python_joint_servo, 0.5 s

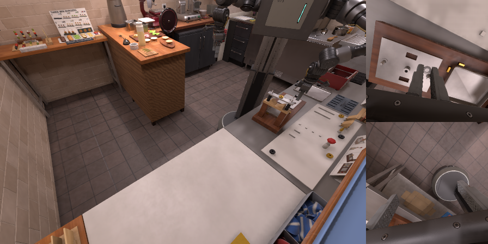R joints 120 51 -125 125 -71 9 -135, 431 -351 1186, 0 0 -100, -91 -42 0, 110. L joints 80 36 -117 119 -65 -23 63, 382 250 969, 0 0 -100, 96 -29 0, 14. Torso joints 939. Base. Camera 1477 -88 1580, -64 -30 -71, -44 90 0
right.servo_j([2.100, 0.887, -2.175, 2.179, -1.241, 0.165, -2.353])
right.gripper.move(0.110)
left.servo_j([1.392, 0.635, -2.036, 2.080, -1.126, -0.397, 1.099])
left.gripper.move(0.014)
torso.move(0.939)
base.move(0.000, 0.000, 0.000)

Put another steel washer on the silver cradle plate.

right.servo_j([2.102, 0.887, -2.174, 2.180, -1.241, 0.167, -2.351])
left.servo_j([1.315, 0.469, -2.028, 1.994, -1.122, -0.441, 1.186])
left.gripper.move(0.000)
